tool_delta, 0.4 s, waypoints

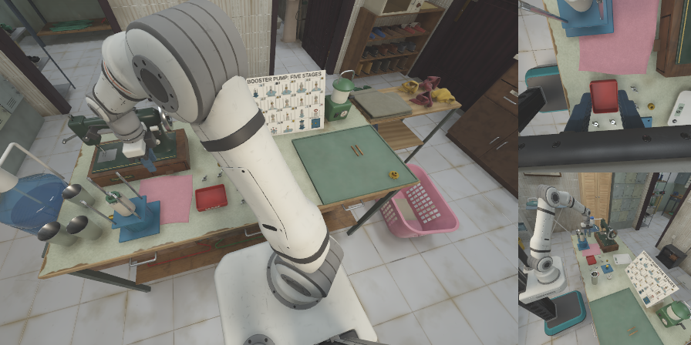R -343 511 406, 0 100 0, -26 0 97, 34. Base. Camera 802, 0 81 58, 100 0 0

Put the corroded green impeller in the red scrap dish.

R644466475500500500500 B500500500
